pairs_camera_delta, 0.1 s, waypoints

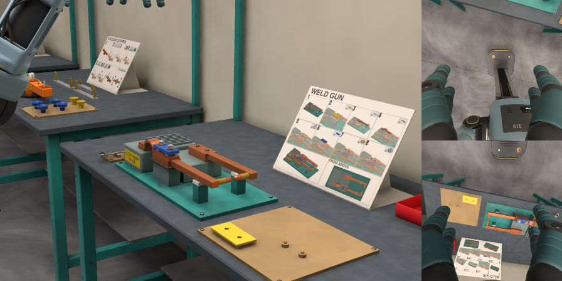R -167 -308 1290, -1 96 27, -71 -20 68, 112, tips 19 -66 131, 19 66 131, -19 66 131, -19 -66 131. L -428 -365 1538, 0 96 27, 71 20 -68, 112, tips 19 66 131, 19 -66 131, -19 -66 131, -19 66 131. Base. Camera 611, 1 -96 -27

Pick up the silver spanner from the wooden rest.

R: position x=+2 y=+0 z=+1 rotation rx=-0.1 ry=+0.0 rz=+0.1 | L: position x=+1 y=-1 z=+1 rotation rx=-0.1 ry=+0.0 rz=+0.1 | base forward=+21 left=-2 turn_left=-0.5
